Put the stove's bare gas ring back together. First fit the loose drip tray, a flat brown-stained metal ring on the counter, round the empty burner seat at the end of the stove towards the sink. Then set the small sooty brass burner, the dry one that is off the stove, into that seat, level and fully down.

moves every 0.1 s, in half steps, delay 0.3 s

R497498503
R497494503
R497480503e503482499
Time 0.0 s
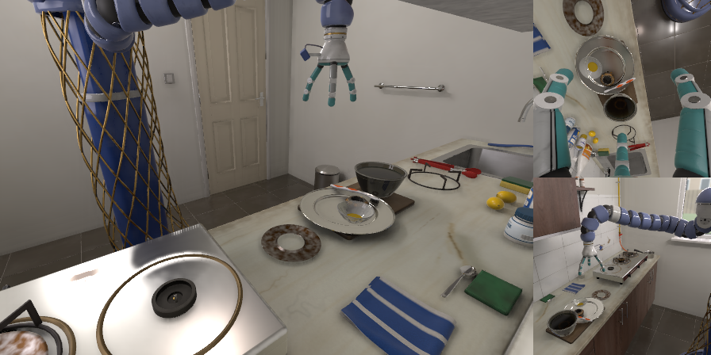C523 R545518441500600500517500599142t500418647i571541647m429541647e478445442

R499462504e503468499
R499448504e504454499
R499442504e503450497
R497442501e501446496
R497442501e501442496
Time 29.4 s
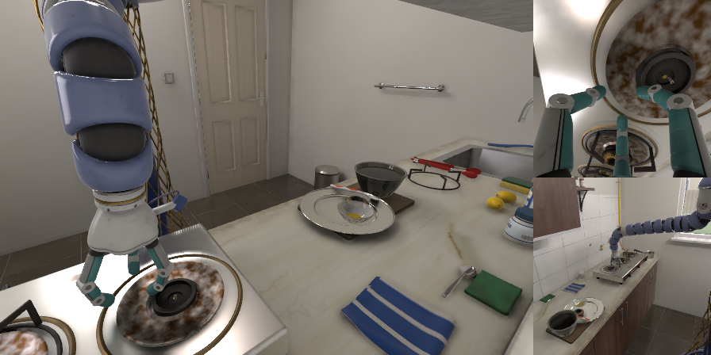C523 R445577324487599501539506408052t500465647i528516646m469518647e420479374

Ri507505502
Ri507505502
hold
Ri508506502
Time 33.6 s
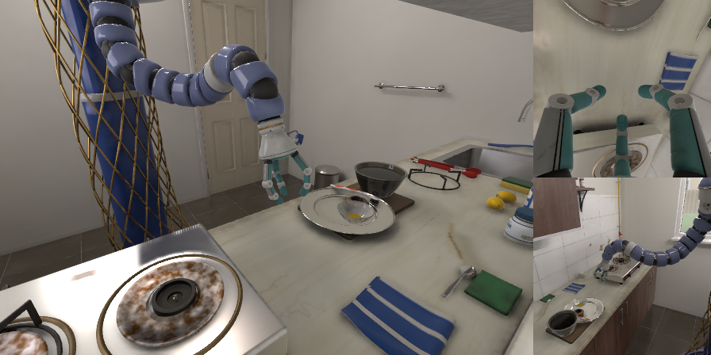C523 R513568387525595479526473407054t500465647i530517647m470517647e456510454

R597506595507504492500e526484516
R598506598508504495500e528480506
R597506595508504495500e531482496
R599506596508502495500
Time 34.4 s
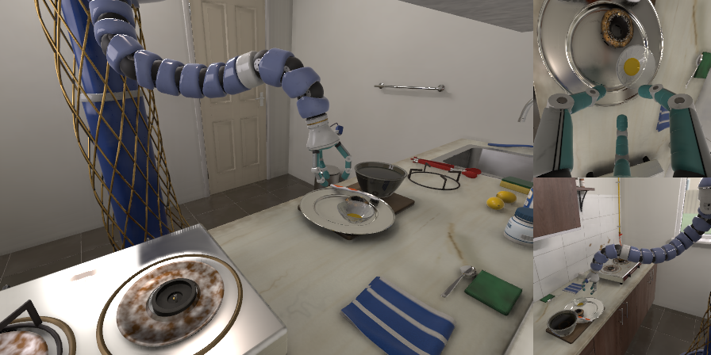C523 R547571418529595486520479404054t500465647i530517647m470517647e467505461

R546554549503502492500
R531550533
R515532516
R505516508499500496500
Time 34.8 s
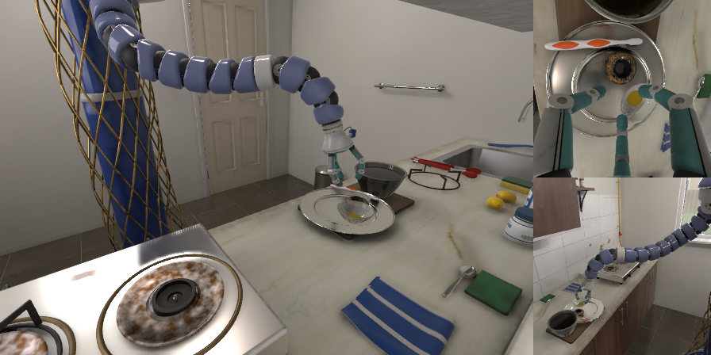C523 R561578431531594488518482403053t500465647i530517647m470517647e474503458

hold
hold
hold
hold
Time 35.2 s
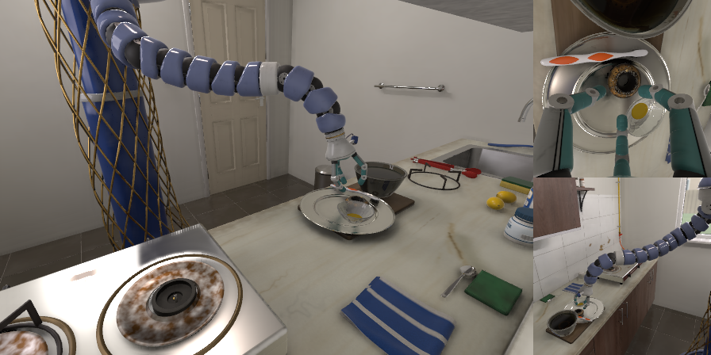C523 R564583434534593488517482403053t500465647i530517647m470517647e476505458

hold
R499498502
hold
R499498502
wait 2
R497510501t500506500i495497500m505497500e505496487
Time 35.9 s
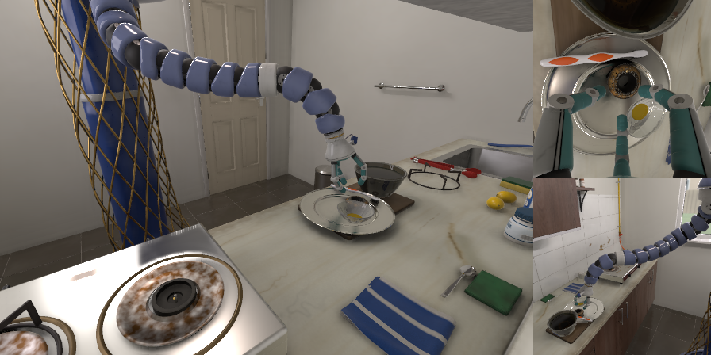C523 R564584434534593488517482403053t500465647i530517647m470517647e476506459

R497524503
R497538503502500501500t500506500i495497500m505497500
R495544507t500505500i495497500m504498500
R498540506t500506498i492496497m507496497
R498538506t500501500i498499500m501499500
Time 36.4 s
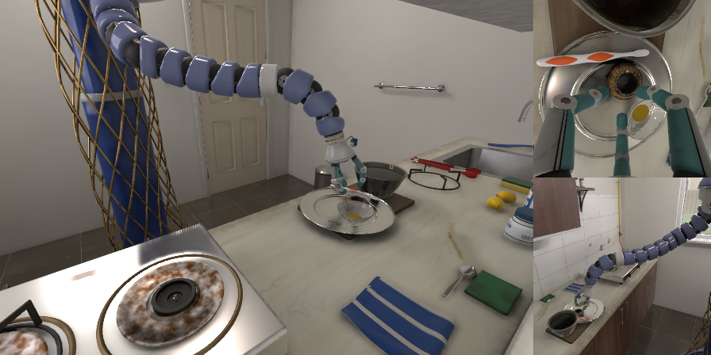C523 R564586434534593488517481403044t500470647i527515647m474515647e476505458

R497532503t500501500m501500500
R497528501t500499501m499501501
R499518502
R500512500
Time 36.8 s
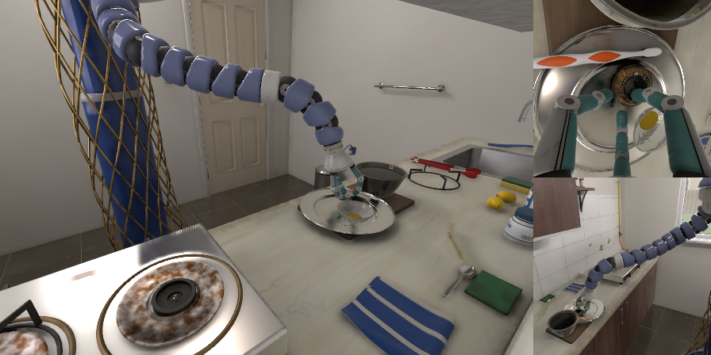C523 R564594434534593489517482403034t500475646i521512646m478512646e477507456

hold
hold
R499498504
hold
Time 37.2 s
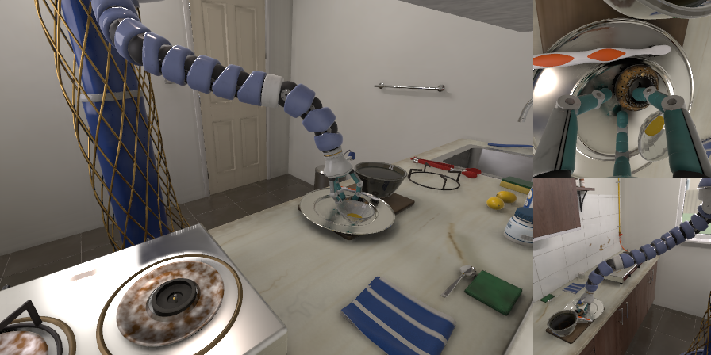C523 R564597434534593489517483403036t500474647i522513647m478513646e478509455

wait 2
Rt500505500i495497500m504498500
hold
Rt500505500i495497500m504498500
Rt500505500i495497500m504497500
Rt500505500i499500499m504497500
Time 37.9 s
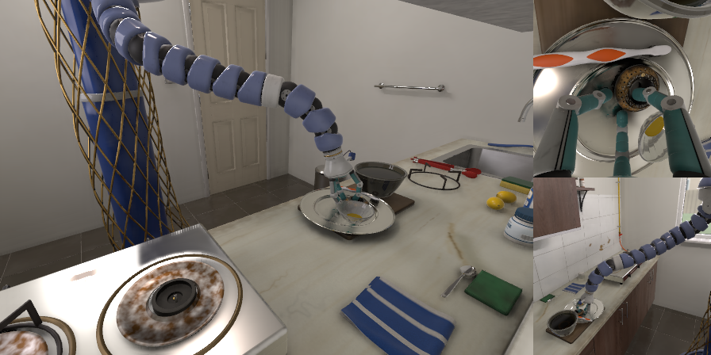C523 R564598434534593489517482403032t500477647i521512647m479512646e478509455

Rt500505500
Rt500504498i493496497m504498498
Rt500508495i485490493m511495494
Rt500510494i482488490m513494492
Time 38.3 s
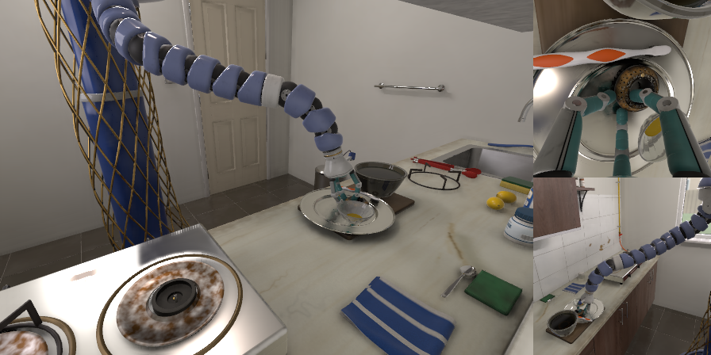C523 R564598435534593489517483403024t500482647i518511647m483510647e478509455

Ri483489491m512495494
hold
Ri483489491m512498495
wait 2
R497488503
R496476505e496490499
R496456505i483488491m512499495
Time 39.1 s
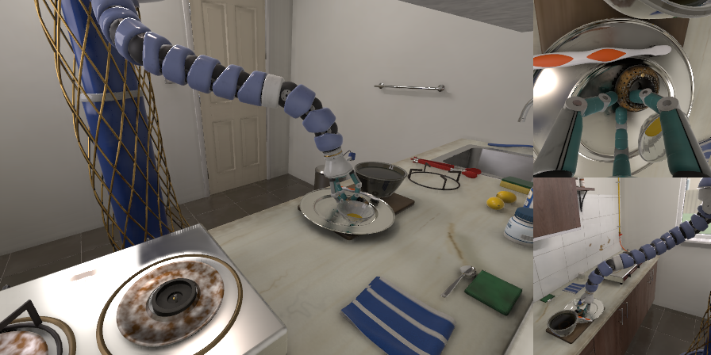C523 R564598434534593489517482403019t500484646i517510647m485507645e478509455

R496438505
R489416500500502500500
R475408493499504502500t500510495i480487488m513498494
R457408472500508500500t500512494i478486486m515496493
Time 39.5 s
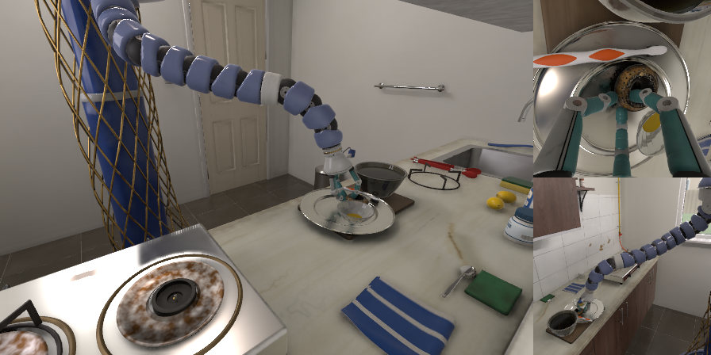C523 R564594435534593489517482403019t500484645i518510647m486508645e477508455

R438420449499510502500t500513494i476485485m516495492e462492522
R420440428499514502500
R412454414499514502500i477486486m515496493
R405470412501516504500t501512494
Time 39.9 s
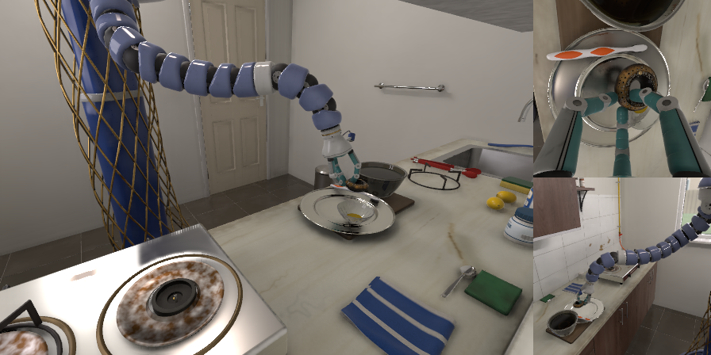C523 R560579432534593488515482403018t500484645i518510647m487508644e473506461

R405476405499518504500
R403482405499520504500
R404484407499520504500
R405482405499520504500
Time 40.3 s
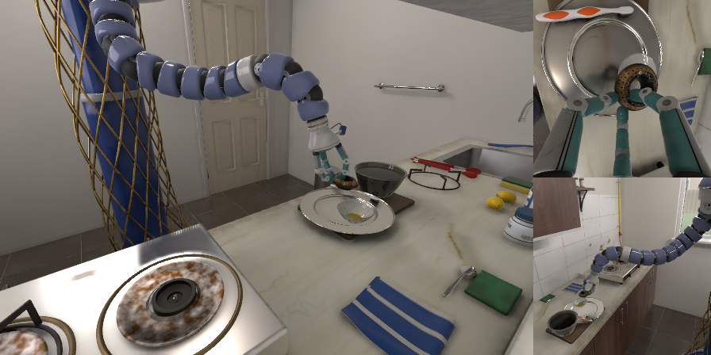C523 R546571418532594486507483402018t500485645i518509647m487508645e467507463

R405480405499522504500
R404482407499522502500
R405484405499522502500
R403486405499522502500
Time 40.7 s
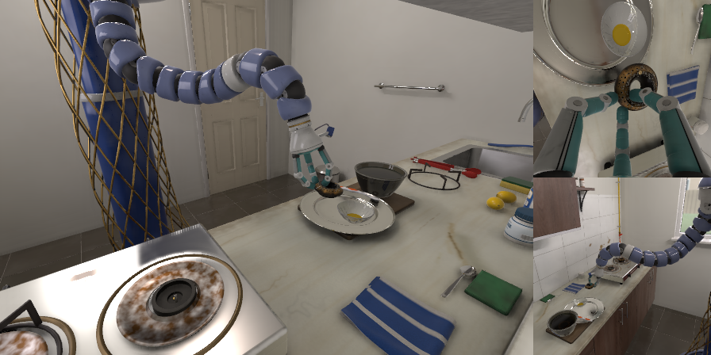C523 R530569402529594483496483401018t500485645i518509647m487508645e462509461

R404490407501522503500t501512494i476486485m515497493e466500447
R404490407500522500500e466498447
R402490407500524500500t501512494m514497493
R402492407500522500500t501511495
